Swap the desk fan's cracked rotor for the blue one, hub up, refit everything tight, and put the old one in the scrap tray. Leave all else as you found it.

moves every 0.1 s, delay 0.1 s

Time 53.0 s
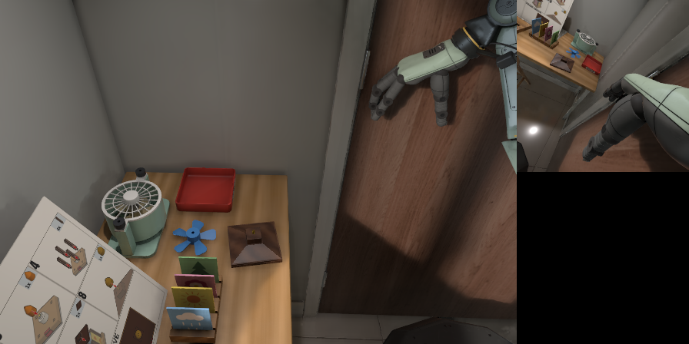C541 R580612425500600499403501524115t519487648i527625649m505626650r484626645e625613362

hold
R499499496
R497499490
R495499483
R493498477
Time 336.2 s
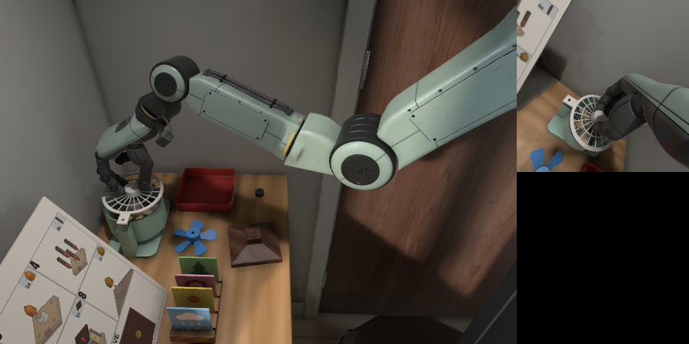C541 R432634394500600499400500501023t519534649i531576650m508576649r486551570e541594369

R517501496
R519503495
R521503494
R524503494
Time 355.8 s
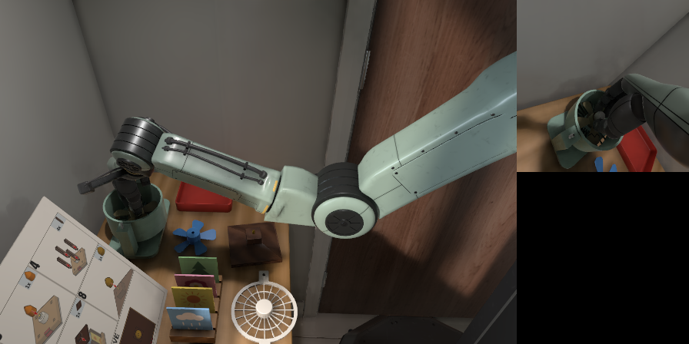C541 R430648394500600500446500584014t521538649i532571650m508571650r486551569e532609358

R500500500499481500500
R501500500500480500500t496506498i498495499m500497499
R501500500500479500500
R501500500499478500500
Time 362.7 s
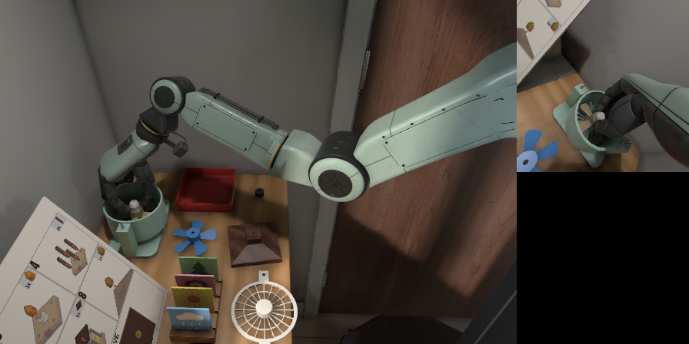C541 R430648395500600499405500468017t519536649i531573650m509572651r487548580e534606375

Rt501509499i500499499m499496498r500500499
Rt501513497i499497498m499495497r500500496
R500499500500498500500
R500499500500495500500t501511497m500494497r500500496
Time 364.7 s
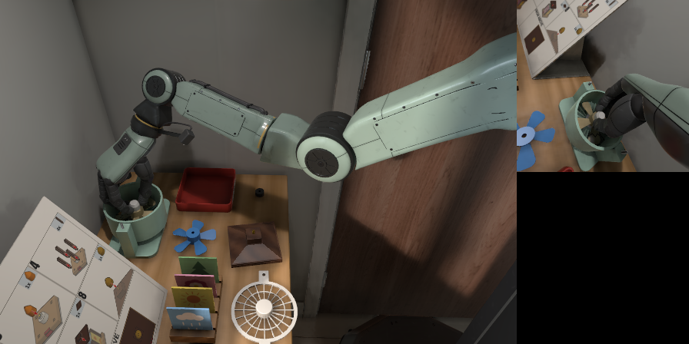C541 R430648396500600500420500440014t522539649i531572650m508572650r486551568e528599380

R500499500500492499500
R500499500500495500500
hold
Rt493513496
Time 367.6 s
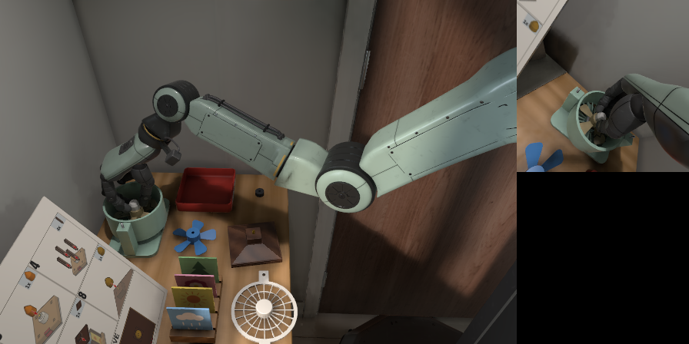C541 R430648395500600498401500489013t514539648i530570649m508573651r486551568e536610372

R500499500501505500500t507514496
hold
R500499500500501499500
Rt508514496
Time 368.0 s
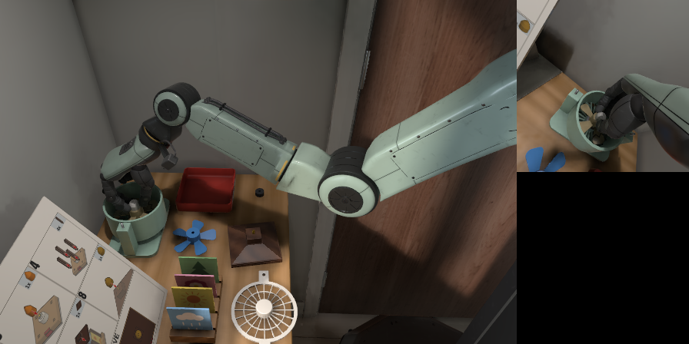C541 R430648395500600499400500495013t514539648i530570649m508573651r486551568e537611371

hold
R501499500500498500500
R501499500500493500500
R500499500500490500500t508514496i499496499
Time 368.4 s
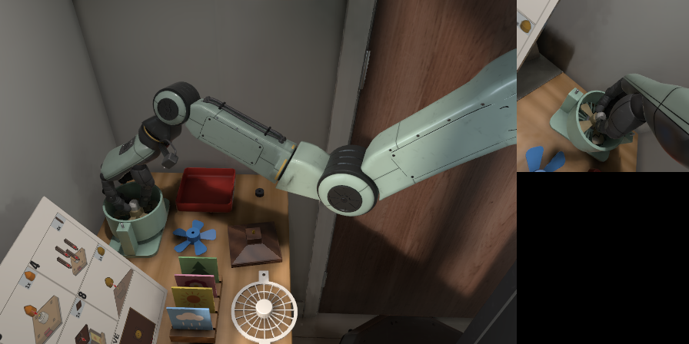C541 R430648395500600498400500493013t516539648i531571649m508573651r486551568e537611371

R500499500500489500500
R500499500500491500500
hold
hold
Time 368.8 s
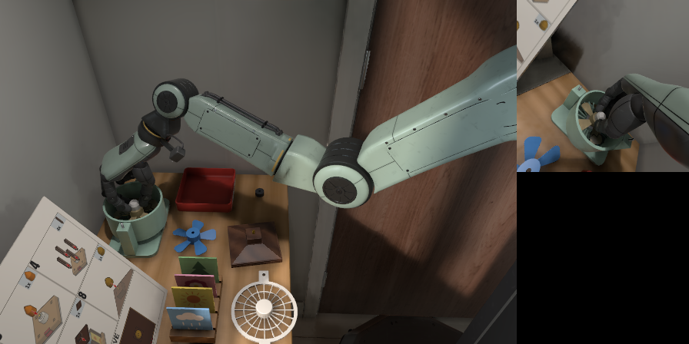C541 R430648395500600499402500478014t518539649i531571649m507572650r486551568e535609374

hold
R500498499
R501497499
hold
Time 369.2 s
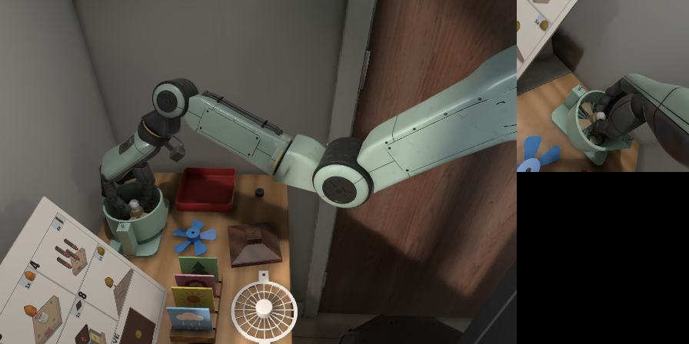C541 R430648395500600499402500478014t518539649i531572649m507573650r486551568e535608374

hold
hold
R500497499
R500496500
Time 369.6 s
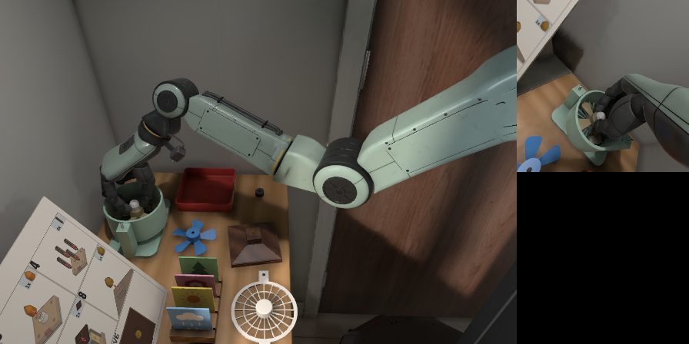C541 R430648395500600499402500478014t519539649i531572649m507572650r486551568e536609374

hold
R500496500
hold
R500496500
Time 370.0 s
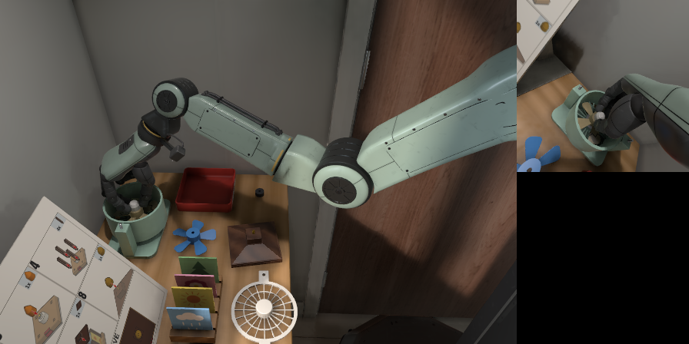C541 R430647395500600499402500478014t519539649i531572650m507572650r486551568e535609374

Ri498493498
R501499500
Rt502514496m500493497
hold
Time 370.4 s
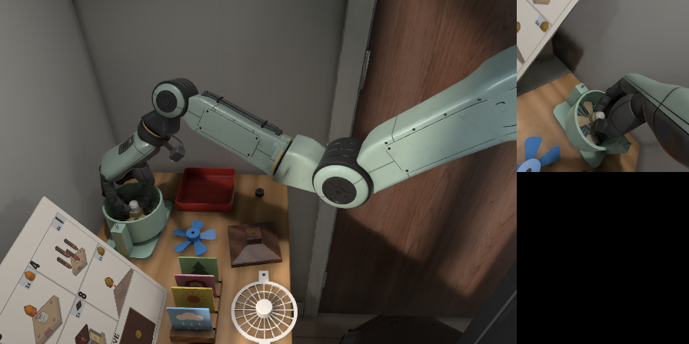C541 R430647395500600499402500478013t521539649i530573650m507570649r486551568e535609374

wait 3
Rt501512497i499493498m500494498
Rt500506499i500497499m500497499
Rt500499500i499500500m500500499
Ri500501500m500501500
Rt500499500
Rt500499500i500501500m500501500
Rt500498500i499501500m500501500
Rt500496499i499505499m500506499r500499502
Rm500507499r500498506
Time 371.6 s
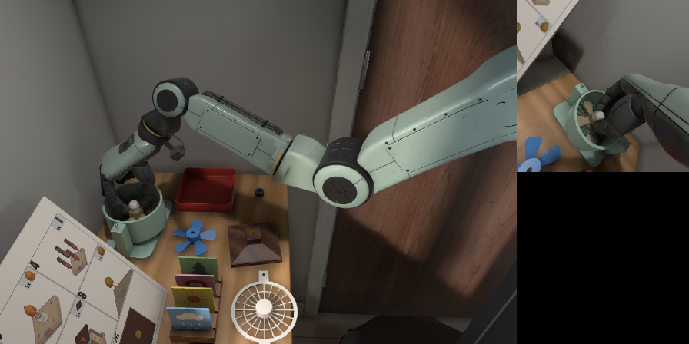C541 R430647395500600499402500479019t520536649i530576650m507573650r486551568e535609374

Rt500498500i500503500r500499506
Ri501500500m501502500r500499507
Rm501500501r500499506
Rr500499505
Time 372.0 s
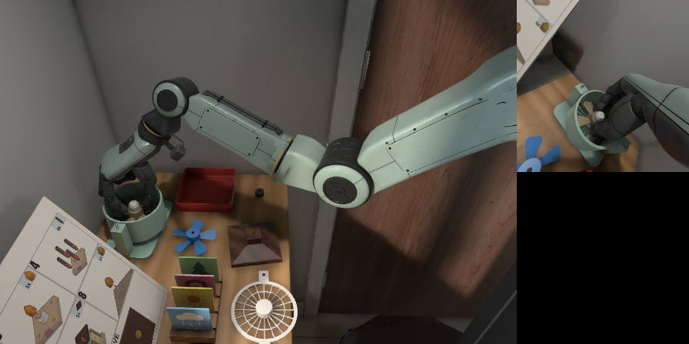C541 R430647395500600499402500479027t520534649i530580650m508580649r487549576e535609374

hold
hold
R500500500500491500500
R500501500500481500500
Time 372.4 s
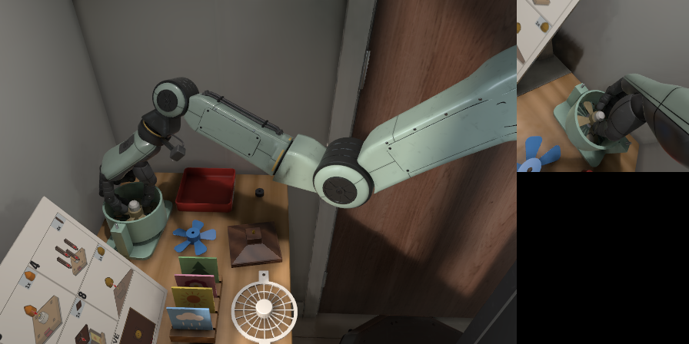C541 R430647395500600499403500477026t520534649i531579650m508579650r487549579e535609374

R500501501500475500500
R500501500500472500500
R499500500500474500500
R499500500500479499500
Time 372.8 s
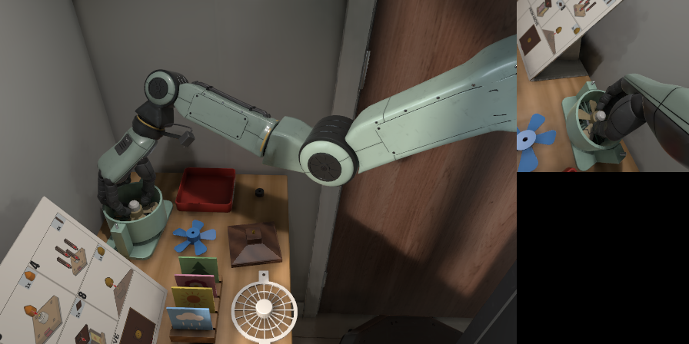C541 R430648395500600499419500441026t520534649i531579650m508579650r487549579e530601379

R500500500500488499500
hold
hold
hold
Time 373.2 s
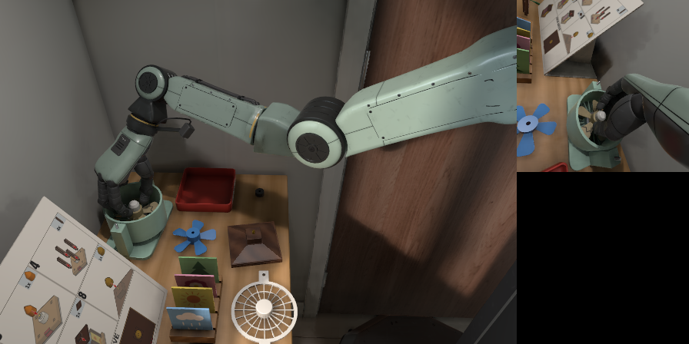C541 R430648396501600500429501430026t520534649i531579650m508579650r487549579e524594383

R499500499t500502500m500498500
R497501499t500505500i500496501m500494500
hold
Rt499505500i500495500m500494500
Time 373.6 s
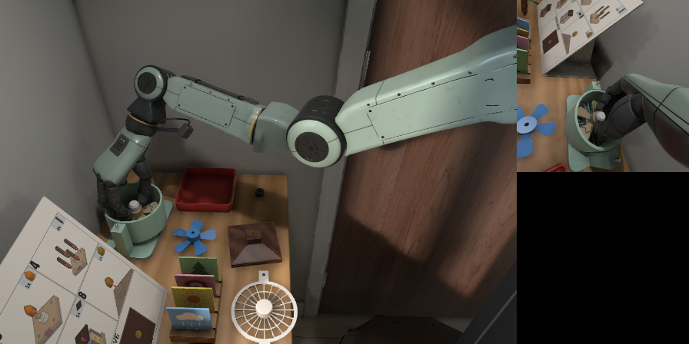C541 R429648395501600500429501430021t520536649i531577650m508576650r487549579e524593383

Rt499499500i500494500m500494500
Ri500493500m500494500
Rt500502499i500499499m500499499
Rt501512497i499497498m499497498r500500499
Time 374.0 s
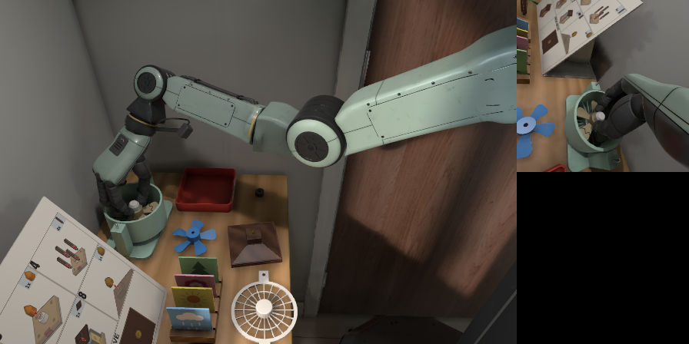C541 R429648395501600500429501430016t519535649i531572651m509570651r487549579e524593383

Rt502520494i499495497m499494496r500500496
R501499500500502500500t502523493i498491497m499491496
R500499500500506500500m500490496r500500496
R500499499500508500500t502520494i498490497r500500497
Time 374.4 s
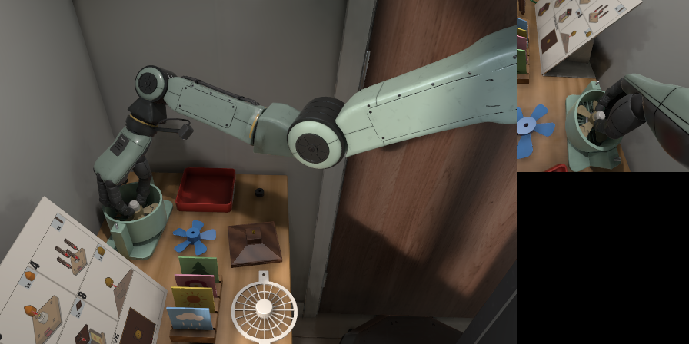C541 R430648396501600499427500432013t519539648i531572650m508571650r487549576e524594383

R501499499500509500500r500500497
R501499499500508500500m499490495r500501497
R500500500500506499500
R500499500500504499500t505520494r500501497
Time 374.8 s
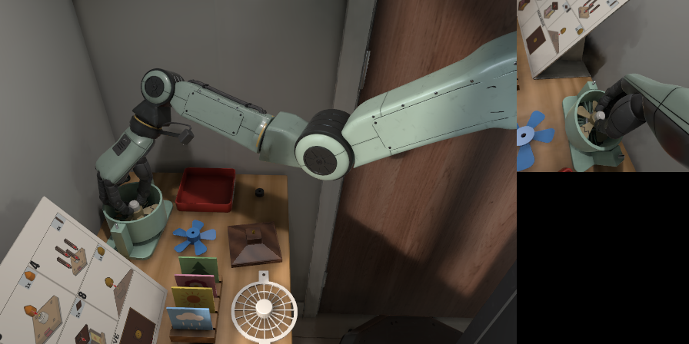C541 R430648395501600499419500441013t517539648i531571650m508571650r487549572e528598381

R500499500
Rr500501497
hold
hold
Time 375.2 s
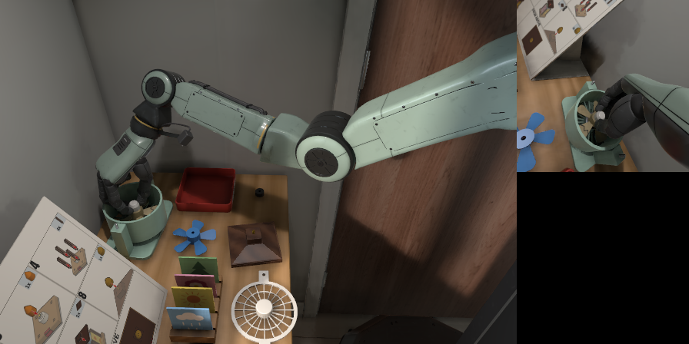C541 R430648395501600499418500443012t517540648i531572650m507571650r486550568e528599380

hold
hold
R500499499
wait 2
R500499499500503500500t506520494r500501499
R500499499500506500500
R500499499500508500500
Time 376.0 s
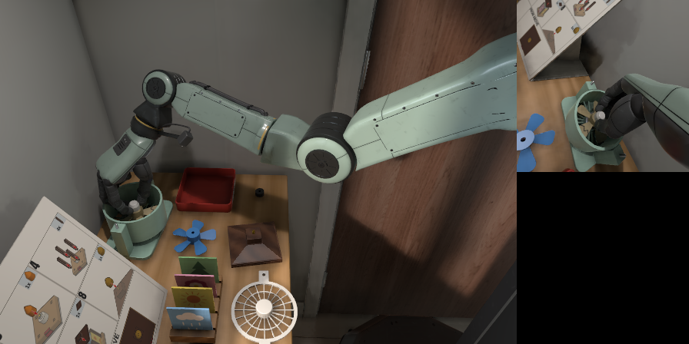C541 R430648395501600499416500446012t517539648i531571650m507571650r486551567e529600380

R499499499500509500500
R499499499500509500500t508520494
R499499499500507500500
R500499499500504499500
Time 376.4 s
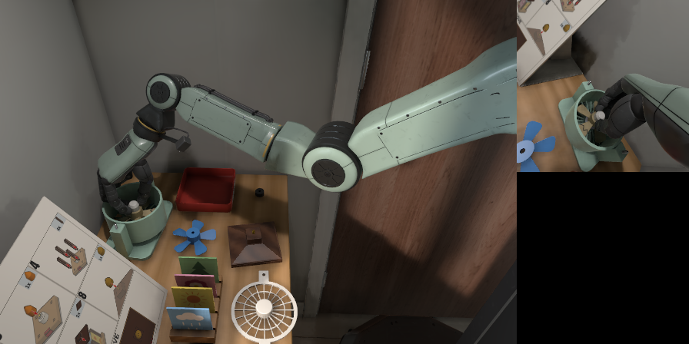C541 R430648395500600499410500456012t517540648i531571650m507570650r486552567e531603378

hold
R500499499500501500500
hold
Rt509520494
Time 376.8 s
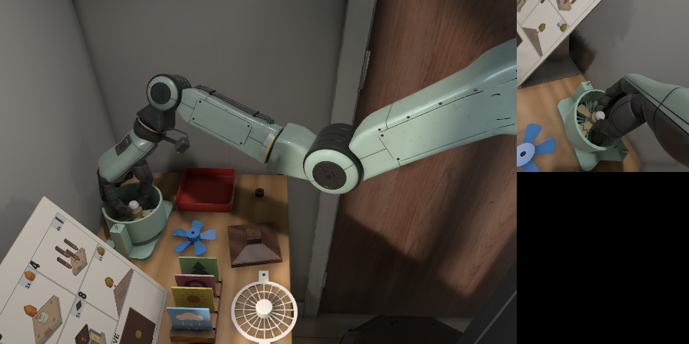C541 R430648395501600498409500458012t517540648i531571650m507570650r486552567e531604377

Rt510524492i497488496m500489495
R499499499500498500500t510529489i497486495m500487494
R500499499500495500500t511530488m500486493
R500499500500493499500i497485494
R500499500500492499500
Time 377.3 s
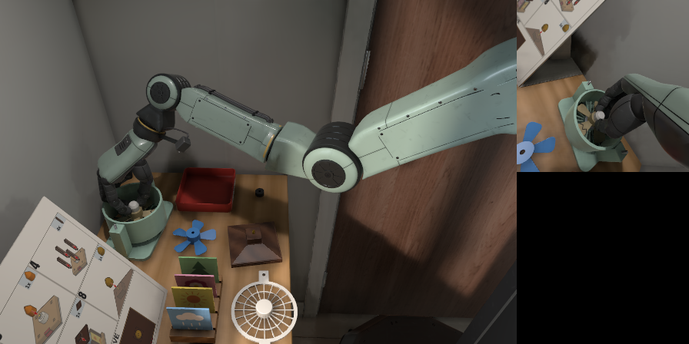C541 R429648395500600498411500455011t518540648i531572650m508569650r486552567e531603378

R500499500501491500500
R500499500501490500500
R500499500500491500500
R500499499500491500500t505529488m499489494
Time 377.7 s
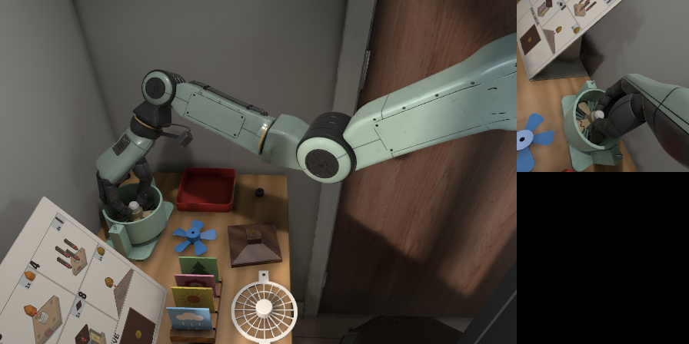C541 R429648395500600499418500442011t521540648i531573650m508568649r486552567e528599380

R501499499500492499500
R501499500500494499500
hold
Rt502528489i497482493m500491495
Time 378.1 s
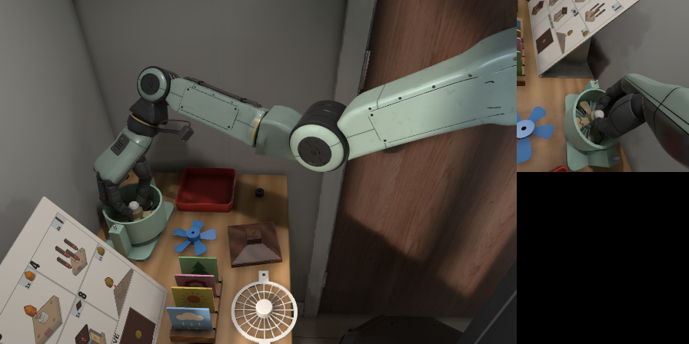C541 R429648396500600499426499433011t523540648i531574650m507567649r486552567e525595382

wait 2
R501499499500498500500
R501499499500496500500t501528489m500491496
R500499500501493499500
R500499500501491499500
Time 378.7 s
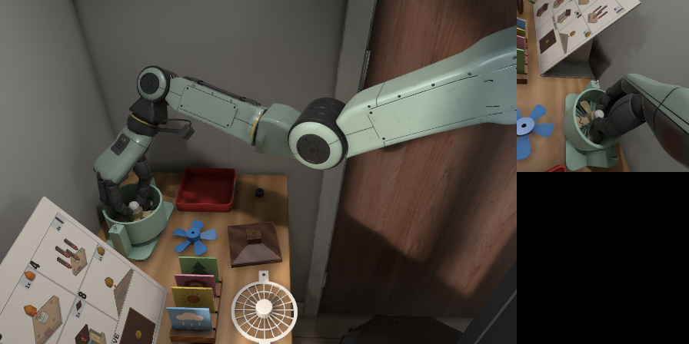C541 R429648396500600499428499431010t523541648i530574650m508567648r486552567e525594383

R501499500500491500500t499528489m500492496
R501499500500492500500
R501499500500495499500t497528489i498481493m500494497
hold
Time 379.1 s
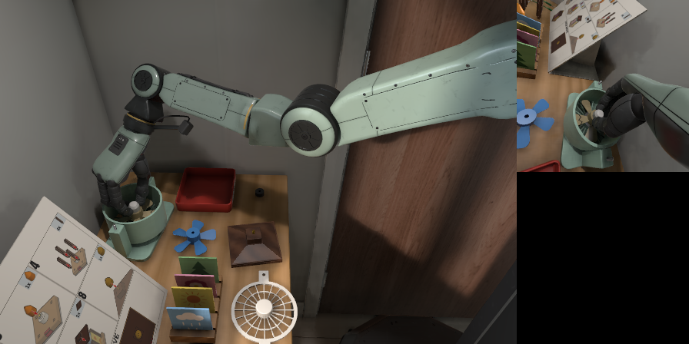C541 R429648396499600499437499422010t525541648i530575650m508566648r486552567e521588385

Rt495527489
hold
hold
hold
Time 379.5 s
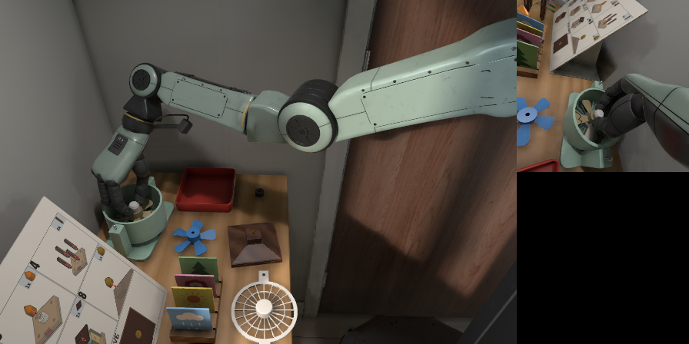C541 R429648396500600499438499421010t524541648i532574650m508565648r486552567e520587385

hold
Rt497515495i498489497m500497499
Rt500501500i500499500m500499500
Rt500499500i500501500m500501500
hold
